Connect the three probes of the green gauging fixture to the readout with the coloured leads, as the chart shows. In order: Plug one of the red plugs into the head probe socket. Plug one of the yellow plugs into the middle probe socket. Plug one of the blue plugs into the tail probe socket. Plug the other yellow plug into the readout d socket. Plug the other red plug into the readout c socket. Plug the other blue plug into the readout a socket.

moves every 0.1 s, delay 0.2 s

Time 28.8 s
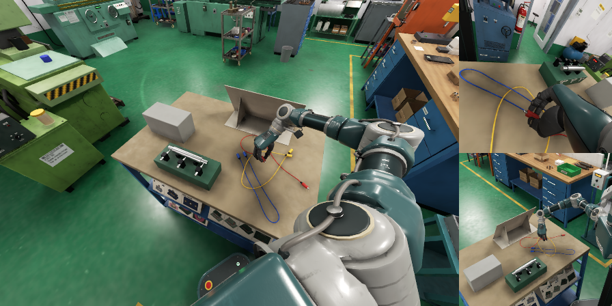C552 R539646360506598483405500467008t515535624i525558625m506559625r490542556l478542551e594570313 E470552

R465501520498510499500
R466500520498510499500
R467500520498511500500
R466501520498511500500
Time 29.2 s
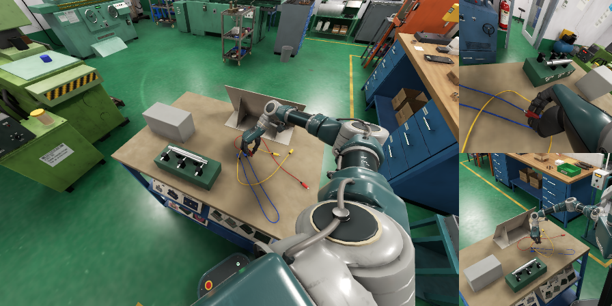C552 R523647370504597478402500482008t515535624i525558625m506559625r490542556l478542551e582577322 E470552

R469501518498510500500
R474500514498508500500
R482500509499506500500
hold
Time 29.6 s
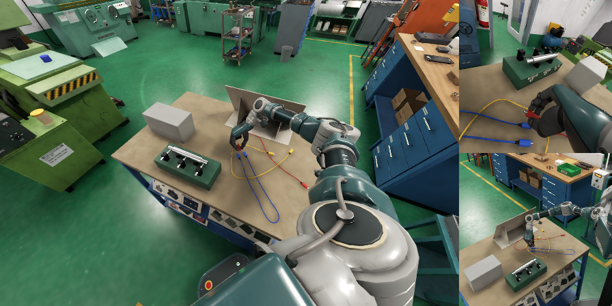C552 R512647378501597474400500495008t515535624i525558625m506559625r490542556l478542551e573580326 E470552

R498499500
Rt505531485r500501499
hold
hold
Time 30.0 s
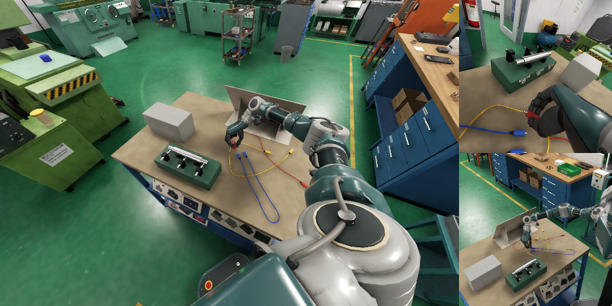C552 R507647380500596473400500501008t515535624i525558625m506559625r490542556l478542551e569581327 E470552

R495501498499502500500
R490503498498505500500e495500503
R484507498497509500500
R480509499496511500500
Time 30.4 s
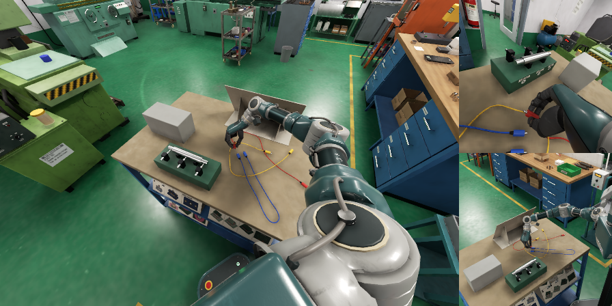C552 R507648380500596473400500502008t516535624i525558625m506559625r490543556l478542551e569581327 E470552

R478511498496512501500
R478510499496513501500
R477510498496513501500
R477510499496512501500
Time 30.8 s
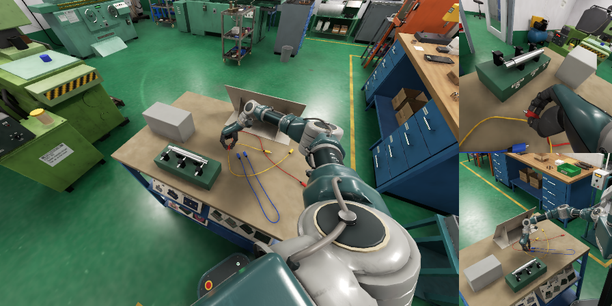C552 R499651380495594468401500516008t516535624i525558625m506559625r490543556l478542551e566583328 E470552

R477511498496512501500
R479510498496512501500
R482508497497510501500
R486505497498507501500
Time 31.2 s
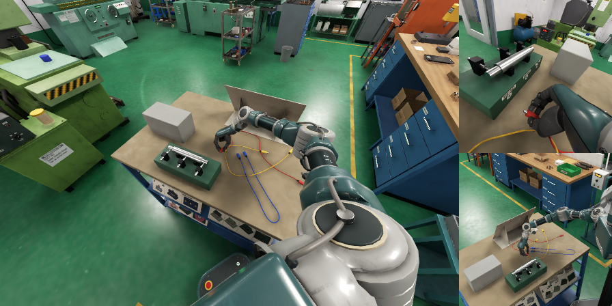C552 R490655380488592463406500533008t516535624i525558625m506558625r490543556l478542551e563586328 E470552

R492502498499504501500
Rt505530486i496484493
hold
R500499498
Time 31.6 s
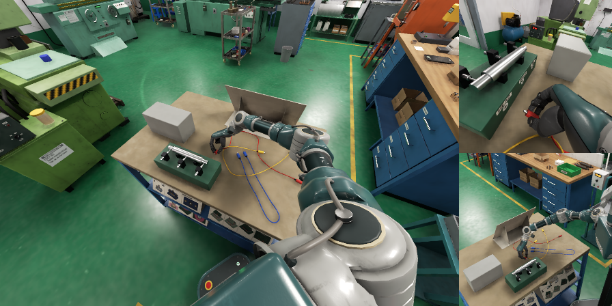C552 R484658380482590461410501543008t516535624i525558625m506558624r490543556l478542551e561588328 E470552

hold
hold
hold
hold
